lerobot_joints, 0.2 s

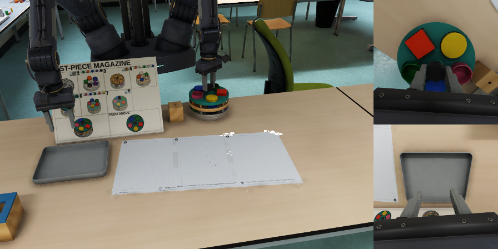R joints 7 48 -9 78 -16 51 -4, 553 -320 172, 0 0 -100, 1 -100 0, 55. L joints -14 40 -31 135 -10 6 28, 304 245 120, 0 1 -100, 49 -87 0, 34. Torso joints 581. Base. Camera 1516 -111 722, -83 17 -53, 22 97 -3
{"right_j1.pos": 6.9, "right_j2.pos": 48.2, "right_j3.pos": -9.5, "right_j4.pos": 77.9, "right_j5.pos": -15.9, "right_j6.pos": 50.8, "right_j7.pos": -3.9, "right_grip.pos": 50, "left_j1.pos": -13.8, "left_j2.pos": 39.7, "left_j3.pos": -30.7, "left_j4.pos": 134.8, "left_j5.pos": -9.6, "left_j6.pos": 5.9, "left_j7.pos": 28.4, "left_grip.pos": 31, "t1.pos": 580.8, "forward.pos": 0.0, "left.pos": 0.0, "turn_left.pos": 0.0}

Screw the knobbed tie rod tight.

{"right_j1.pos": 6.9, "right_j2.pos": 48.2, "right_j3.pos": -9.5, "right_j4.pos": 77.8, "right_j5.pos": -15.9, "right_j6.pos": 50.9, "right_j7.pos": -3.9, "right_grip.pos": 50, "left_j1.pos": -12.4, "left_j2.pos": 39.8, "left_j3.pos": -29.1, "left_j4.pos": 134.6, "left_j5.pos": -19.0, "left_j6.pos": 5.7, "left_j7.pos": 18.0, "left_grip.pos": 27, "t1.pos": 580.5, "forward.pos": 0.0, "left.pos": 0.0, "turn_left.pos": 0.0}
